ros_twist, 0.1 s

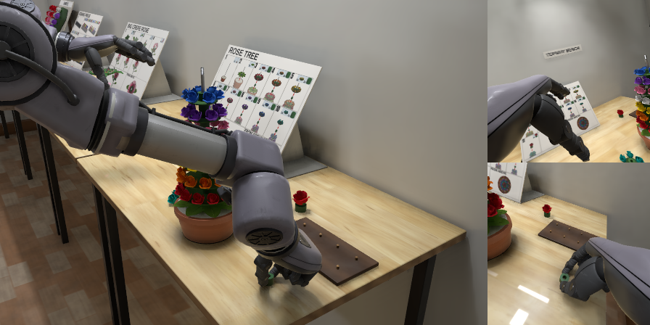R 487 -370 16, -10 36 -93, 100 2 -10, 3, tips 15 32 124, 21 58 125, 5 44 64, -12 41 57, -27 39 52. L 462 115 257, 45 -49 -75, -82 11 -56, 96, tips 15 12 123, 26 -105 124, 5 -106 125, -16 -106 122, -40 -102 103. Base. Camera 113 -833 468, 52 76 -39, 82 -57 0

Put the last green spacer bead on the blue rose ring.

right_twist: {linear: {x: 0.000, y: 0.000, z: 0.030}, angular: {x: 0.00, y: 0.00, z: 0.00}}
right_gripper: {position: 0.000}
right_thumb: {thumb_x: 0.000, thumb_y: 0.000, thumb_z: 0.000}
right_index: {index_x: 0.000, index_y: 0.000, index_z: 0.000}
right_middle: {middle_x: 0.000, middle_y: 0.010, middle_z: -0.006}
right_ring: {ring_x: -0.002, ring_y: 0.012, ring_z: -0.015}
right_little: {little_x: -0.003, little_y: 0.010, little_z: -0.012}
left_twist: {linear: {x: 0.000, y: 0.000, z: 0.000}, angular: {x: 0.00, y: 0.00, z: 0.00}}
left_gripper: {position: 0.096}
left_thumb: {thumb_x: 0.000, thumb_y: 0.000, thumb_z: 0.000}
left_index: {index_x: 0.000, index_y: 0.000, index_z: 0.000}
left_middle: {middle_x: 0.000, middle_y: 0.000, middle_z: 0.000}
left_ring: {ring_x: 0.000, ring_y: 0.000, ring_z: 0.000}
left_little: {little_x: 0.000, little_y: 0.000, little_z: 0.000}
cmd_vel: {linear: {x: 0.000, y: 0.000}, angular: {z: 0.00}}
